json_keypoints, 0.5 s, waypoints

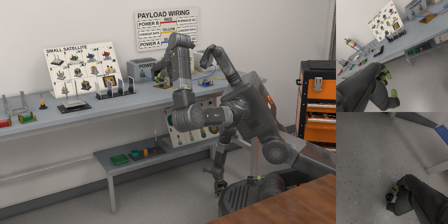R 330 -361 20, 10 22 -97, -23 -94 -23, 12, tips 15 28 124, 15 66 126, 6 43 74, -10 40 66, -21 39 60. L 450 312 963, 0 0 -100, -92 40 0, 18, tips 17 -24 107, 17 -70 108, 6 -43 74, -10 -40 66, -22 -39 60. Base. Camera -4 1652 1341, 30 -90 -33, -95 -30 -4
{"right": {"points": [318.6, -387.0, 136.2, 333.8, -345.9, 23.4, 326.2, -376.3, 15.9], "thumb": [15.3, 27.7, 124.3], "index": [14.8, 66.5, 125.7], "middle": [6.3, 43.5, 74.1], "ring": [-9.6, 40.1, 66.1], "little": [-21.2, 39.1, 59.8]}, "left": {"points": [450.4, 312.6, 1083.3, 432.6, 320.1, 963.4, 467.5, 304.8, 963.3], "thumb": [17.1, -23.5, 106.7], "index": [17.1, -69.9, 107.7], "middle": [6.0, -43.4, 74.0], "ring": [-9.6, -40.3, 65.9], "little": [-21.7, -39.1, 59.9]}, "base": [0.0, 0.0, 0.000]}

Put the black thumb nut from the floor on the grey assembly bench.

{"right": {"points": [318.4, -385.8, 135.5, 332.2, -349.7, 21.5, 327.7, -368.6, 16.7], "thumb": [15.8, 39.8, 121.1], "index": [16.3, 53.4, 122.3], "middle": [6.3, 43.5, 71.1], "ring": [-9.6, 40.1, 63.1], "little": [-20.7, 39.1, 57.2]}, "left": {"points": [450.4, 312.3, 1083.5, 432.4, 319.8, 963.5, 468.0, 304.1, 963.5], "thumb": [17.2, -22.9, 106.4], "middle": [6.5, -43.6, 74.3], "ring": [-9.6, -40.3, 66.0], "little": [-21.5, -39.1, 60.0]}, "base": [-0.2, 0.2, 0.000]}
